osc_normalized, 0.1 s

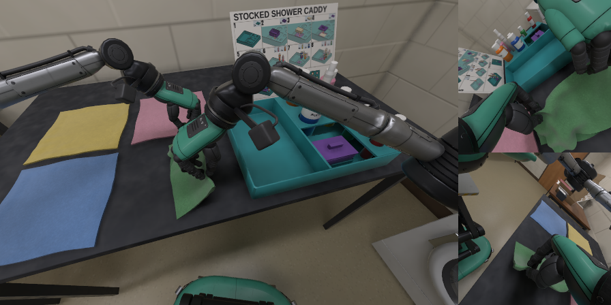R 368 95 88, 0 0 -100, -35 94 0, 1, tips 16 30 124, 21 46 124, 7 46 125, -13 47 122, -27 49 110. L 521 161 73, -1 3 -100, -35 94 3, 1, tips 16 -33 124, 22 -50 126, 5 -48 126, -13 -47 121, -28 -49 109. Base. Head 6 37. Camera 180 9 388, 64 8 -77, 10 -100 -2

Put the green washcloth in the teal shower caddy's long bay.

[0.007, 0.004, 0.060, 0.000, 0.000, 0.000, 1.00, 0.000, 0.000, 0.000, 0.000, 0.000, 0.000, 0.000, 0.000, 0.000, 0.000, 0.000, 0.000, 0.000, 0.000, 0.000, 0.005, 0.002, 0.053, -0.004, -0.001, 0.001, 1.00, 0.000, 0.000, 0.000, 0.000, 0.000, 0.000, 0.000, 0.000, 0.000, 0.000, 0.000, 0.000, 0.000, 0.000, 0.000, 0.000, 0.000, 0.000, 0.000, 0.000]
